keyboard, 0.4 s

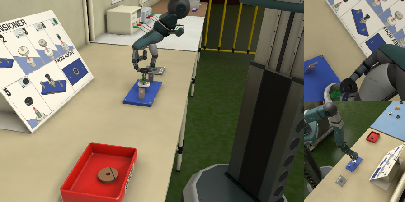R -19 325 885, 0 100 0, -99 0 -10, 15, tips 15 25 124, 15 66 125, 6 44 63. Base. Camera 424, 1 46 89, 100 -3 0

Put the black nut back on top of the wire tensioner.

> f4 x1 thumb -1 -12 2 index -2 11 3
